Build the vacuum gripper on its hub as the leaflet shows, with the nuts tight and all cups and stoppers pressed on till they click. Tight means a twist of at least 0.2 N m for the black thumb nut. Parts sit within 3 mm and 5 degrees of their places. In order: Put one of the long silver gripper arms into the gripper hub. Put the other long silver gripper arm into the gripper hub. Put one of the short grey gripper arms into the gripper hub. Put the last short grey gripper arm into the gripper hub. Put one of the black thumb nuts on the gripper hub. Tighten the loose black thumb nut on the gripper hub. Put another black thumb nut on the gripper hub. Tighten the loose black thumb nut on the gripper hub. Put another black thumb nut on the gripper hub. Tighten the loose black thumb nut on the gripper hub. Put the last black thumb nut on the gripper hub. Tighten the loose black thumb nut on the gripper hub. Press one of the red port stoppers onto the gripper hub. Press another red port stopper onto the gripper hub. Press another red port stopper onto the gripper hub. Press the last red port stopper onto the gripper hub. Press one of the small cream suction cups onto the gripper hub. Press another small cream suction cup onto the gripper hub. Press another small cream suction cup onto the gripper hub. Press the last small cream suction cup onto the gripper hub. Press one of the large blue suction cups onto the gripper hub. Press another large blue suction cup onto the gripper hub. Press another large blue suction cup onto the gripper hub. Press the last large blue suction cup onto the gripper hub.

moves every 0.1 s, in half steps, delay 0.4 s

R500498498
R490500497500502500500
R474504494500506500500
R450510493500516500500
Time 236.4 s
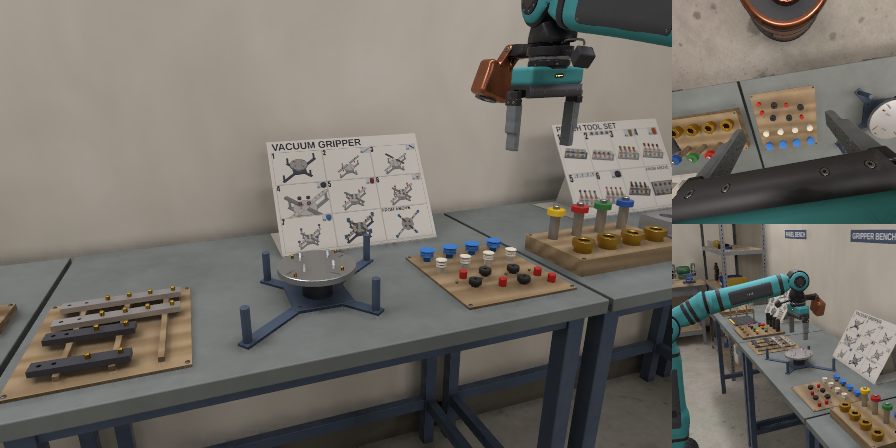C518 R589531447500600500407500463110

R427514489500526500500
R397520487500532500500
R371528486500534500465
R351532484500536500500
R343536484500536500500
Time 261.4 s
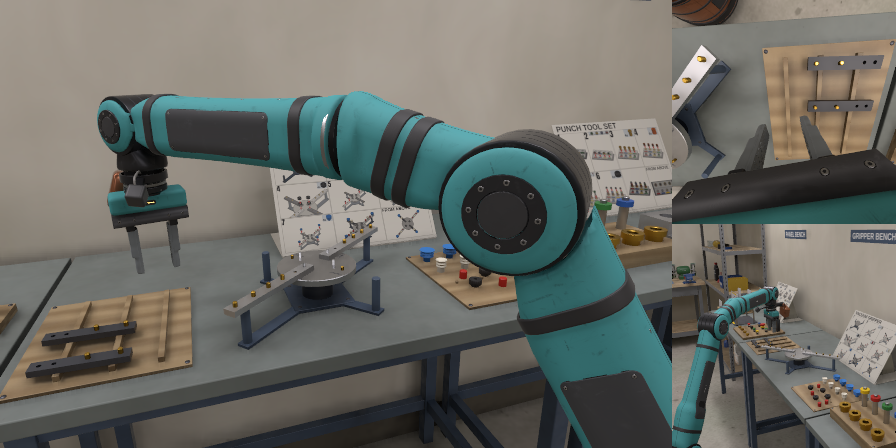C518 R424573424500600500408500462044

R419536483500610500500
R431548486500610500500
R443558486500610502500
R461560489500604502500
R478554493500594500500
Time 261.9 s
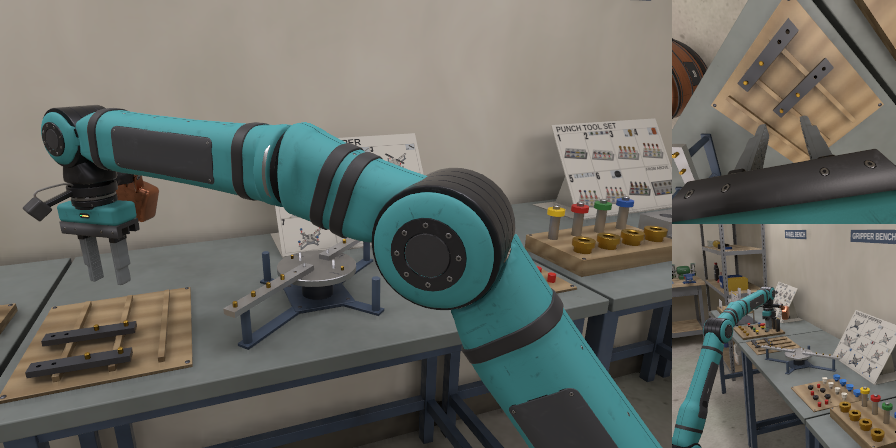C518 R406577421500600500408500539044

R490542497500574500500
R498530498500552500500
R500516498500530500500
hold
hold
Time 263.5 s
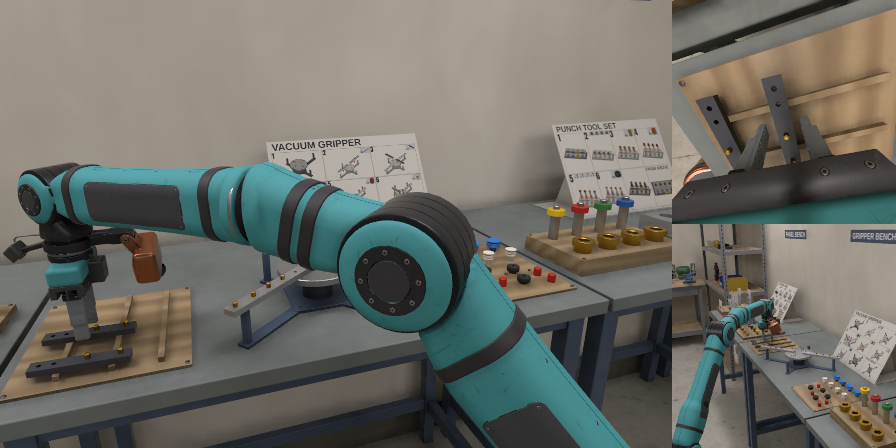C518 R395598418500600500475500597044

R502498498500500500460
R502498498500500500460
R502496498500500500464
hold
hold
R502488500
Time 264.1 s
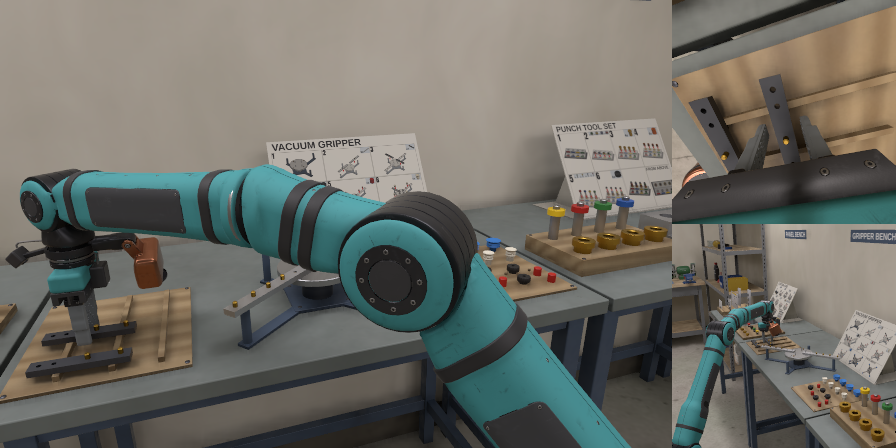C518 R395600419500600500475500597036

R502478500
R502464500
R502456498
R502462498
hold
hold
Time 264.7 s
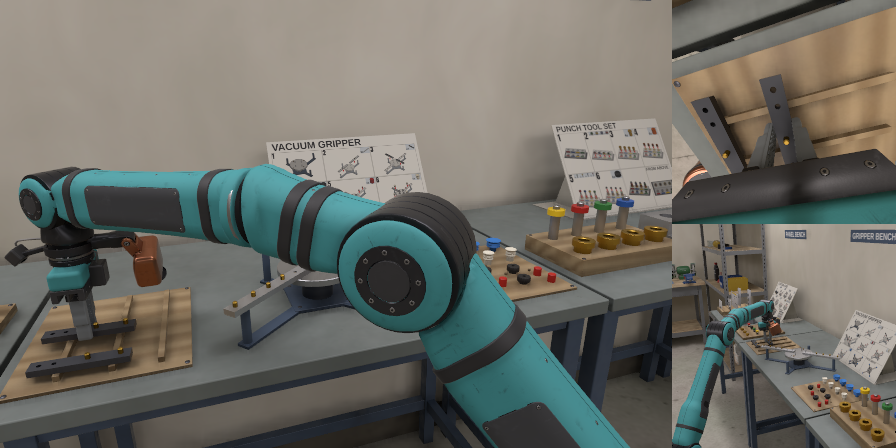C518 R395599419500600500475500597023

hold
hold
R510484503500490500500
R519472509500476500500
R541462525500452500500
R562460538500430500500
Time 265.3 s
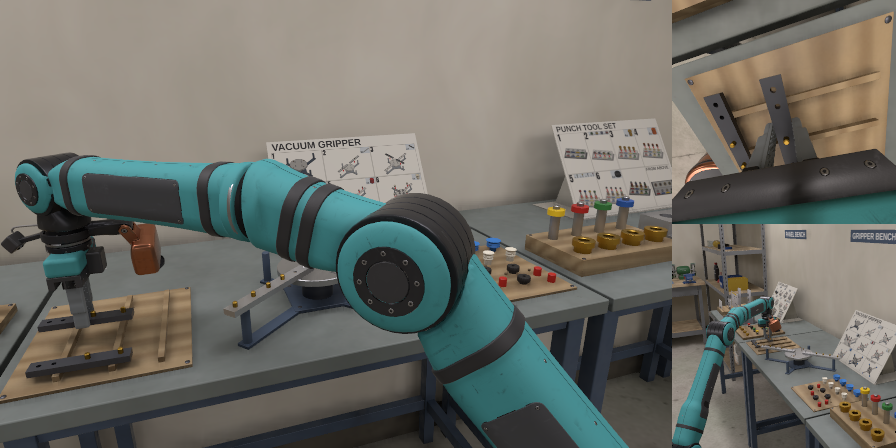C518 R395594419500600500475500597023

R587462554500414500500
R604464567500408500500
R619466576502406500500
R625472580502404500500
R627476580502404500500
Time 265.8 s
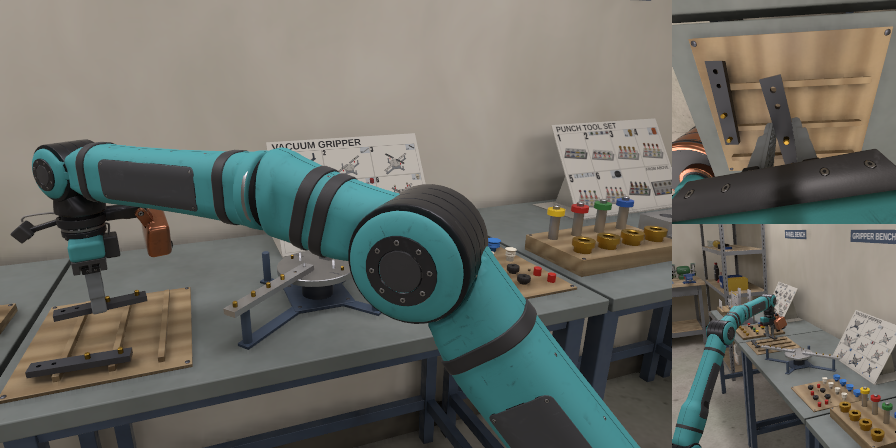C518 R402589423500600499448500586023

R629478582500404500500
R629480582500404500500
R629480584500404500500
R627480582502404500500
R627480582502406500500
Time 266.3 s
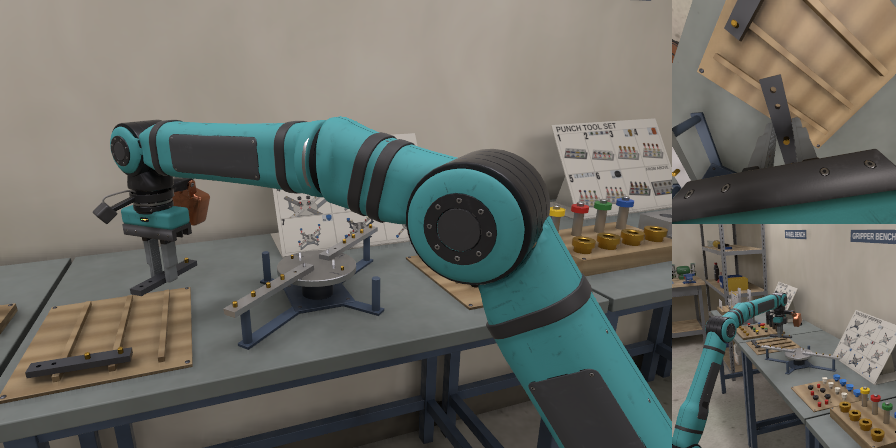C518 R425583439500600500406500534023

R625482580502406500500
R621482578500406500500
R608486569500410500500
R590490558500418500500
R566498538500436500500
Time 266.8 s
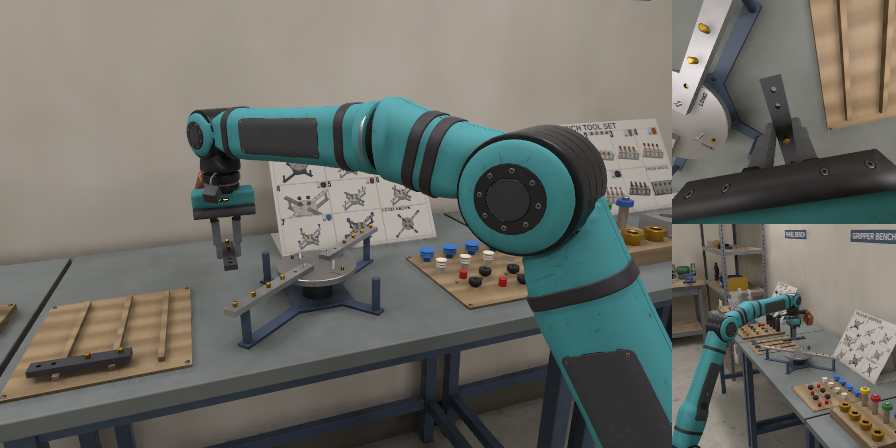C518 R451580457500600500406500467023

R541506523500454500500
R521506511500474500500
hold
hold
hold
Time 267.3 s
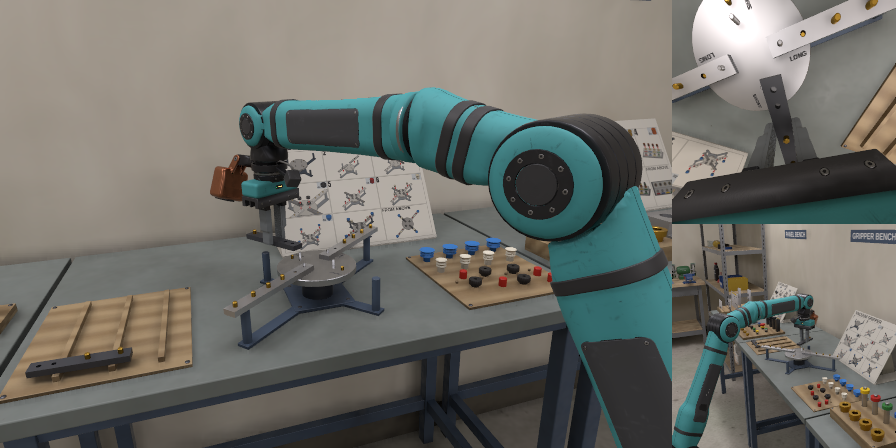C518 R469579470500600500439500421023

hold
R502502498502498500500
R502506498
R502510498
R502514498
R502518498
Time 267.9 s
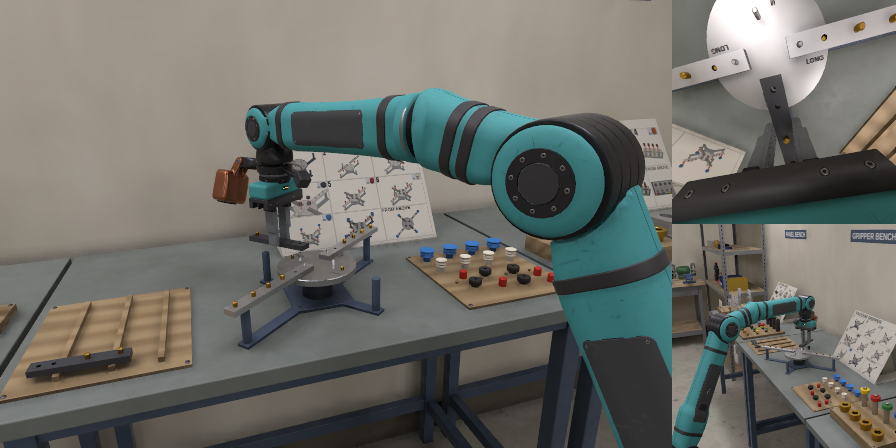C518 R471580471500600500445500416023

R502520498
R502520500
R502518500
hold
hold
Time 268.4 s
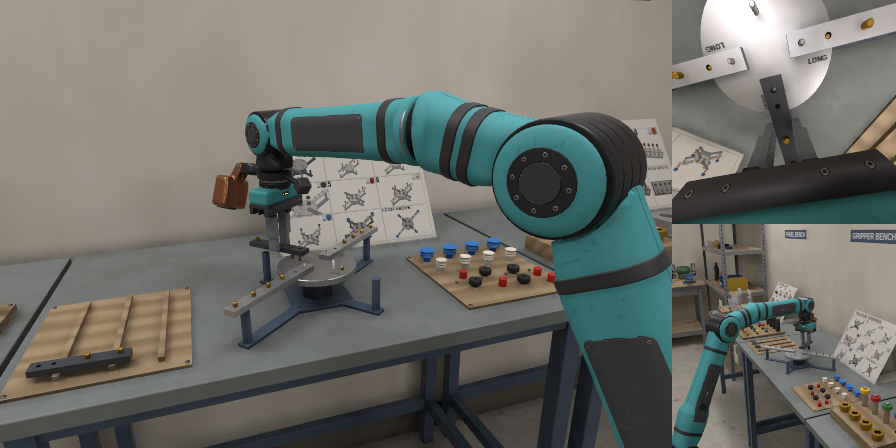C518 R471583471500600500446500416023

hold
R502500498498500500521
hold
hold
hold
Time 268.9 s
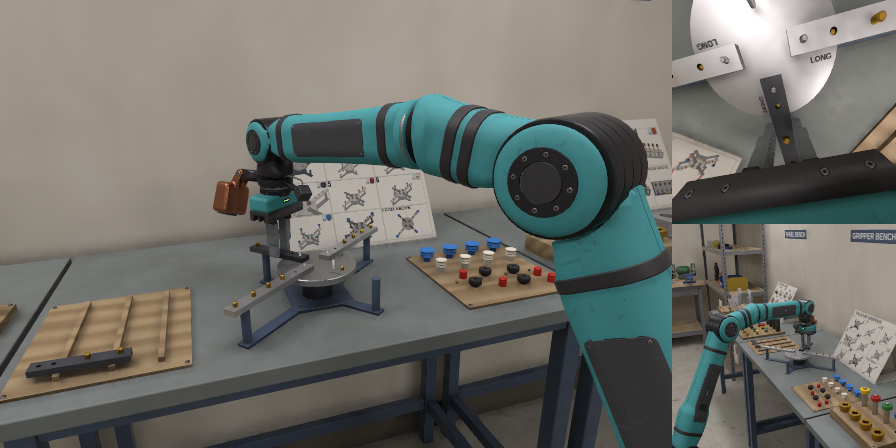C518 R471586471500600501446500416023

R504494498
R502480498
R502462498500502500500
R495440490500512500500
R481426479500528500500
R451432447500552500500
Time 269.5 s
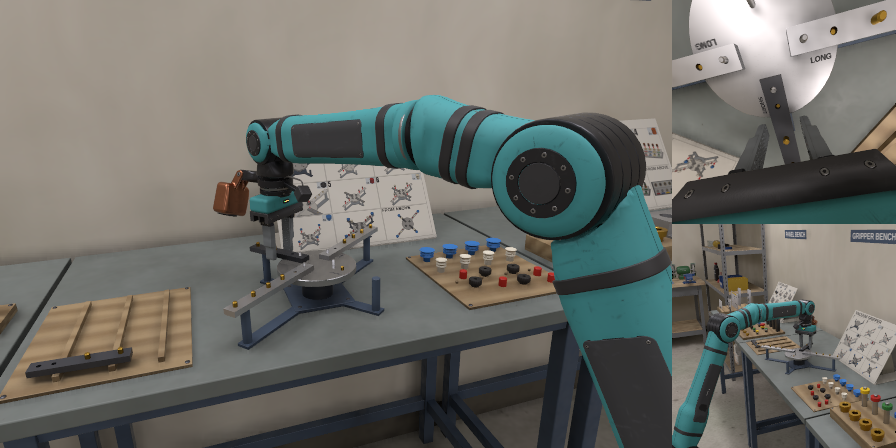C518 R471586471500600500446500416044

R421450417500572500500
R399472391500586500500
R389484381500592500500
R388492379500594500500
R386494376500594500500
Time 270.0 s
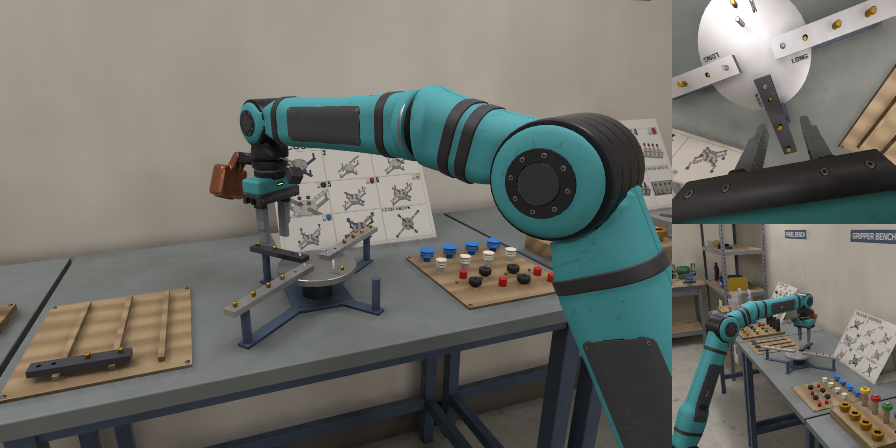C518 R468576468500600500435500424044

R386496376500594500500
R384498376500594500500
R386498376500596500500
R386500376500596502500
R386508378500596502500
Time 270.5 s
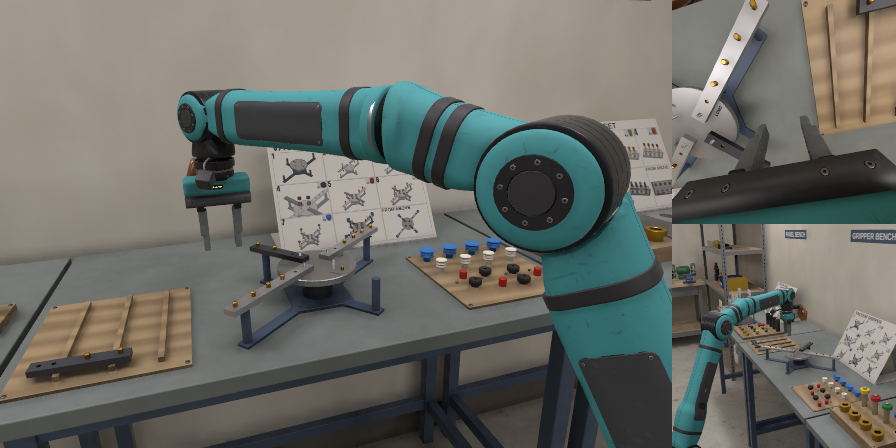C518 R446572444500600500403500478044

R387520381500594502500
R393538387498594502500
R404558398498594500500
R427572421498588500500
R451578445500580500500
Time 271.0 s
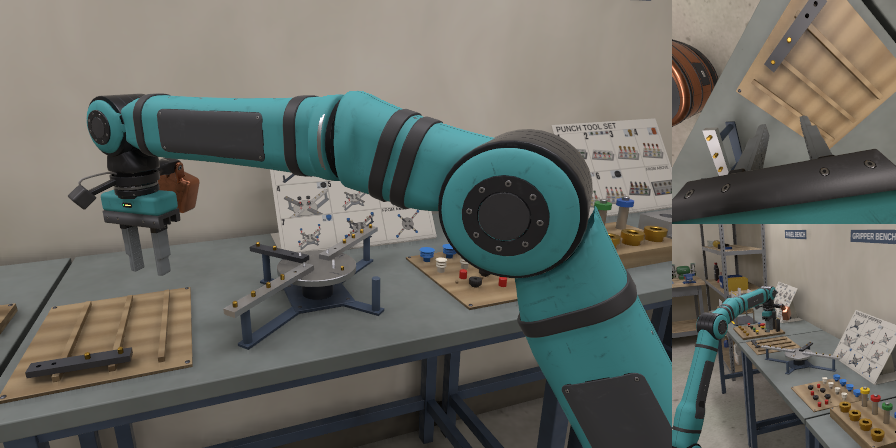C518 R422573419500600501410500544044

R476570470500564502500
R491554485500546502500
R498530494500526502500
hold
R502502498
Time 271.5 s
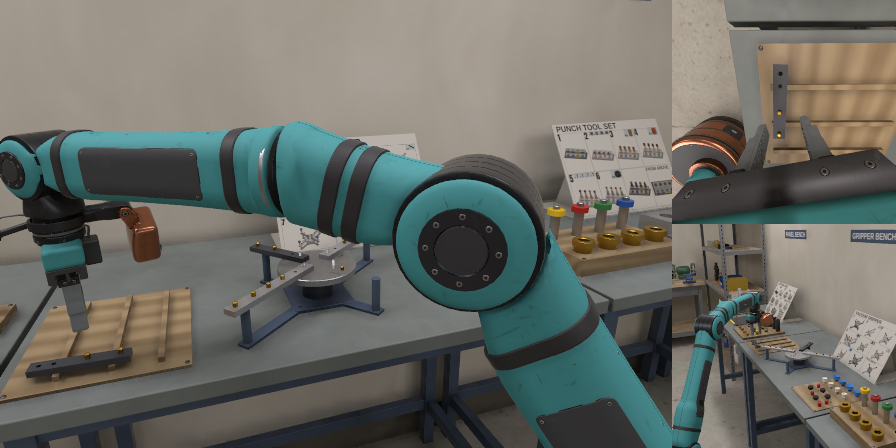C518 R405583400501600500450500587044

hold
hold
hold
R502510500
R502524500498500500500
